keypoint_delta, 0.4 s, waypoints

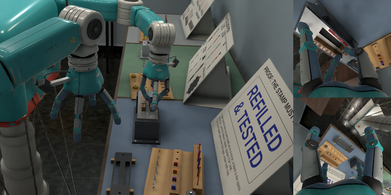R -118 427 659, 0 100 0, 9 0 100, 126, tips 0 -73 123, 72 0 123, 0 72 123, -72 0 123. L 46 554 986, -7 100 -7, 100 7 -1, 15, tips 0 14 123, 90 0 114, 0 -14 123, -89 0 114. Base. Camera 678, 2 49 87, 100 -5 0

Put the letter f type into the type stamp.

R500500501500499499500499499 L500487651509500510500501508t500500500i506500495m500499500r493500494 B500500500
